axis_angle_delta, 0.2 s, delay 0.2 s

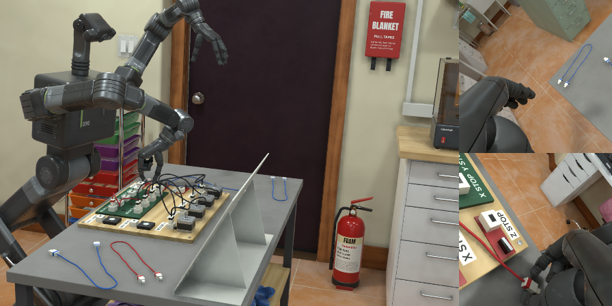R 384 -51 878, -1 1 -100, -75 -67 0, 11, tips 15 29 125, 15 66 126, 6 44 74, -10 40 66, -21 39 59. L 406 268 1261, 0 0 -100, -100 0 0, 96, tips 15 12 123, 21 -106 124, 4 -106 125, -13 -107 122, -28 -104 102. Base. Camera 1560 -1706 1498, -45 86 -25, 88 48 5

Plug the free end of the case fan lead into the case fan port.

right position: 0.0 0.0 -0.5; rotation: 0.42 -0.87 0.25 0.1; gripper: 0.1; thumb: 0.0 0.7 0.0; index: 0.1 -0.9 0.0; middle: 0.0 0.0 0.0; ring: 0.0 0.0 0.0; little: 0.1 0.0 -0.1
left position: -0.1 0.0 0.0
base: 0.0 0.0 0.0
